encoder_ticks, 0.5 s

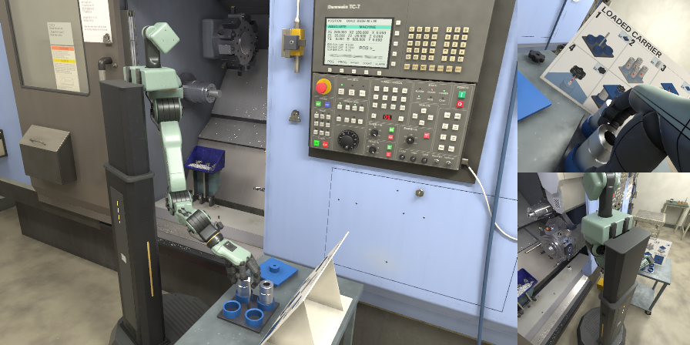R joints 109 20 88 32 -69 -40, -9 -636 864, 9 -20 -97, 34 -91 22, 66, tips 19 13 148, 31 98 150, 8 98 150, -13 48 77. Torso joints 644. Base. Camera -758 -1524 1688, 63 70 -34, 74 -67 2
3292,2279,3046,2413,1259,1588,66,19,13,148,31,98,150,8,98,150,-13,48,77,644,0,0,2048

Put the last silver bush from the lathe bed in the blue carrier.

3293,2287,3072,2407,1227,1608,67,19,13,148,30,99,150,8,98,150,-13,48,79,644,0,0,2048
